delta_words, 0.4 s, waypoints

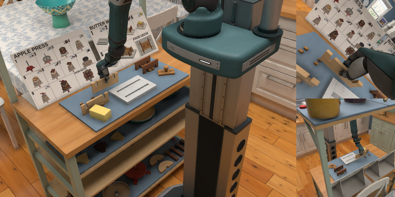R -259 860 1367, 1 100 2, -70 0 72, 5, tips 16 35 124, 21 55 125, 4 54 126. Base. Camera 961, -3 59 81, 100 4 0

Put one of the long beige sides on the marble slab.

R right 0 tipaway 0 close 5t500515495i499490496m500492496 B404500499
